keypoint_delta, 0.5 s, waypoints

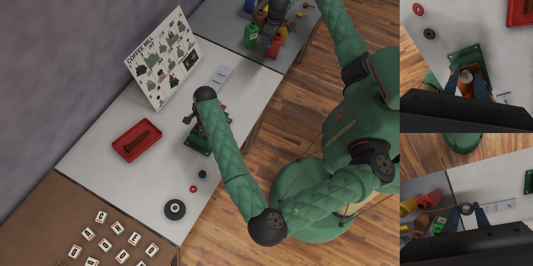R 358 1142 1160, 0 100 0, -51 0 -86, 33. L 64 1245 761, 0 100 0, -43 0 90, 33. Camera 1384, 4 86 51, 100 -4 0

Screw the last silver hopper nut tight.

R500500500483499473517500530 L499493500498500509503500494
